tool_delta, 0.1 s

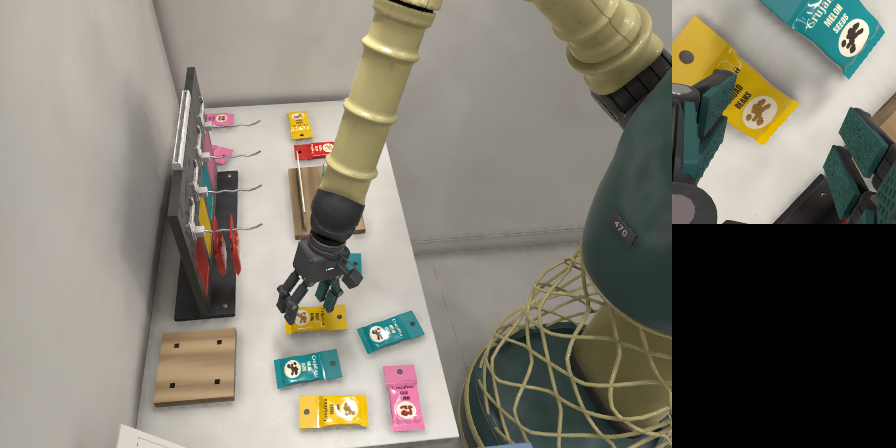R -51 868 560, -25 95 -20, -81 -32 -50, 74. Base. Camera 951, 0 75 66, 100 0 0

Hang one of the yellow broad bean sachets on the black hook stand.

R498499505511502470500 B500500500
